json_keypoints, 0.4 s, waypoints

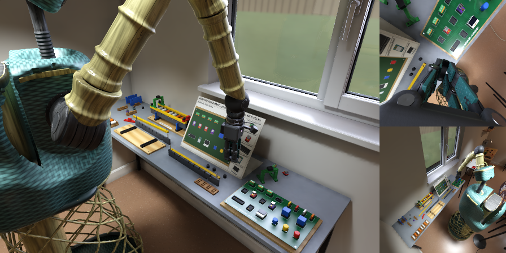R 579 -320 936, -1 1 -100, -87 -50 0, 14. Base. Camera -5 -951 1515, 46 75 -47, 85 -53 -1
{"arm": {"points": [580.1, -320.5, 1056.1, 593.9, -311.2, 936.0, 564.2, -328.1, 936.2]}, "base": [0.0, 0.0, 0.000]}

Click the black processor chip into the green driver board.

{"arm": {"points": [571.3, -386.1, 960.1, 580.7, -383.7, 840.1, 561.2, -388.1, 840.1]}, "base": [-0.1, 0.0, 0.000]}
